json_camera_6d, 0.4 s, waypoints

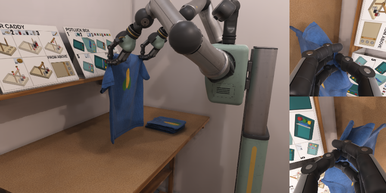R -8 -215 1404, -61 63 47, 63 75 -19, 0, tips 0 -4 144, 23 -2 144, 0 11 150, -23 -5 144. L -145 -159 1148, -62 63 47, -64 -75 18, 0, tips 0 4 143, 23 0 144, 0 -12 148, -23 0 144. Base. Camera 1363, 4 -97 -22
{"right": {"position": [-0.008, -0.215, 1.404], "rotation": [0.471, -0.183, 0.863, 0.633, 0.752, -0.186], "gripper": 0.000, "thumb": [0.000, -0.004, 0.144], "index": [0.023, -0.002, 0.144], "middle": [0.000, 0.011, 0.150], "ring": [-0.023, -0.005, 0.144]}, "left": {"position": [-0.145, -0.159, 1.148], "rotation": [-0.466, 0.186, -0.865, -0.635, -0.751, 0.180], "gripper": 0.000, "thumb": [0.000, 0.004, 0.143], "index": [0.023, 0.000, 0.144], "middle": [0.000, -0.012, 0.148], "ring": [-0.023, 0.000, 0.144]}, "base": [0.000, 0.000, 0.000]}

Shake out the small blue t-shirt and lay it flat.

{"right": {"position": [-0.043, -0.221, 1.421], "rotation": [0.471, -0.184, 0.863, 0.616, 0.769, -0.172], "gripper": 0.000, "thumb": [0.000, 0.007, 0.138], "index": [0.023, -0.002, 0.143], "middle": [0.000, -0.004, 0.143], "ring": [-0.023, -0.005, 0.143]}, "left": {"position": [-0.179, -0.165, 1.166], "rotation": [-0.466, 0.188, -0.865, -0.618, -0.768, 0.166], "gripper": 0.000, "thumb": [0.000, -0.004, 0.139], "index": [0.023, 0.000, 0.143], "middle": [0.000, 0.001, 0.144], "ring": [-0.023, 0.000, 0.144]}, "base": [0.000, 0.000, 0.000]}
